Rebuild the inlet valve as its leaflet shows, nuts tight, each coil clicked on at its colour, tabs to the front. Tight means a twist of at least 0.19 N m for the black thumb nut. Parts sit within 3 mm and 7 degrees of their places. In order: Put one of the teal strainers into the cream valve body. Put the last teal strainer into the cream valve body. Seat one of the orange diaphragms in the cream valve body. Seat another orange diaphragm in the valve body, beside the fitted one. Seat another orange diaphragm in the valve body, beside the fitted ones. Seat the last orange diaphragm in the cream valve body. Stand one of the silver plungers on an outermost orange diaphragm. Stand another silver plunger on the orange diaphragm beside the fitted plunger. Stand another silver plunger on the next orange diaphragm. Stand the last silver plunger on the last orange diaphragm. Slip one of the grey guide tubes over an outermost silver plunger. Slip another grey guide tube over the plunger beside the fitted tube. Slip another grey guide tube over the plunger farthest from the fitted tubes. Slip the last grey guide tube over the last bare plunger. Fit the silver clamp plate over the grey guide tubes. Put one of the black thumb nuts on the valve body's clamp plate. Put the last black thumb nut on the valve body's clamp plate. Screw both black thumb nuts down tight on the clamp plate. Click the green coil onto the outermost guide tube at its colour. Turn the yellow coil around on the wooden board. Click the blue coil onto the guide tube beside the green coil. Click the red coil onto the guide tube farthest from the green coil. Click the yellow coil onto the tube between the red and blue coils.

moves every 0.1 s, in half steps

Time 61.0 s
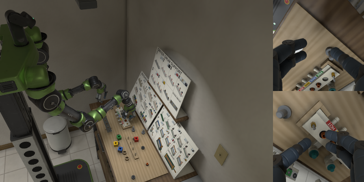C540 R491812532487599505404486524023t500479646i512519646m488519647e422758470 L436807580500600500554500584039t500529646i512473646m488473646e345769539

R545512377500504500500
R545512379
R547512379498504498500
R551512381
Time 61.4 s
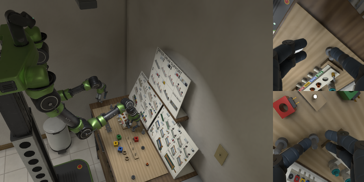C540 R500815510487599505404486526022t500480646i512519646m488519647e421762460 L436807580501600500554500584039t500529646i512473646m488473646e345769539

R553512381498504498500
R553510381
R549508381
R549506381498502498500
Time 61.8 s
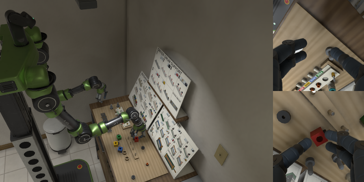C540 R510817489487599505405486527022t500480646i512519646m488519647e423763453 L436807580500600500554500584039t500529646i512473646m488473646e345769539

R549506381498504498500
R549508381
R551510379498504498500
R551510381
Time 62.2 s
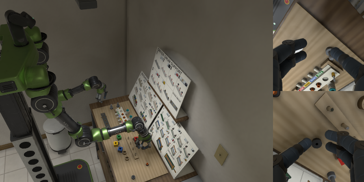C540 R519818468488599504405487529022t500480646i512519646m488519647e426762447 L436807580501600500554500584039t500529646i512473646m488473646e345769539

R549512383498504500500
R543514396
R535518412
R521522442498502498500
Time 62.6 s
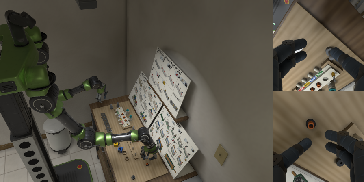C540 R527821451487599504406487531022t500480646i512519646m488519647e432760443 L436807580500600500554500584039t500529646i512473646m488473646e345769539

R510522470
R502516490
R500506498500500498500
R498500500
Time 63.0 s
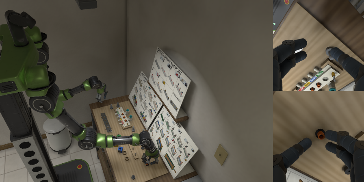C540 R529824445488599504406488532022t500480646i512519646m488519647e433760442 L436807580500600500554500584039t500529646i512473646m488473646e345769539

hold
hold
hold
R498498502
hold
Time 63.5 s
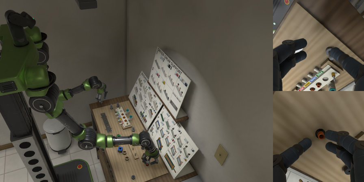C540 R529825445489599504406488532022t500480646i512519646m488519647e433760442 L436807580500600500554500584039t500529646i512473646m488473646e345769539

R498498504
hold
hold
hold
R496504500
